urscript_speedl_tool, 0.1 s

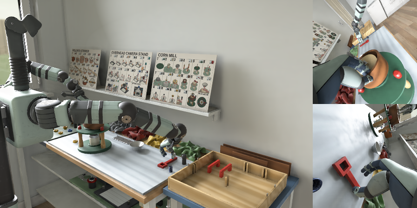R 55 602 1260, 19 96 22, -74 0 68, 40, tips 13 13 104, 20 66 105, 5 65 105, -8 34 56. L -417 447 1499, 1 99 -15, -93 6 36, 2, tips 13 -31 104, 19 -46 105, 6 -46 105, -8 -36 47. Base. Camera 657, 0 25 97, 100 1 0

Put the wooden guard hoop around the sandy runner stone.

speedl(in_tool([0.000, 0.000, 0.000, 0.00, 0.00, 0.00]), a=5) # right
rq_move(129) # right
set_thumb([0.000, 0.000, 0.000]) # right
set_index([0.000, 0.000, 0.000]) # right
set_middle([0.000, 0.000, 0.000]) # right
set_ring([0.000, 0.000, 0.000]) # right
speedl(in_tool([-0.004, 0.001, -0.001, 0.00, 0.00, 0.00]), a=5) # left
rq_move(252) # left
set_thumb([-0.005, 0.043, 0.011]) # left
set_index([0.003, -0.029, 0.010]) # left
set_middle([0.004, -0.030, 0.015]) # left
set_ring([0.000, 0.000, 0.000]) # left
set_base([0.000, 0.000, 0.00])
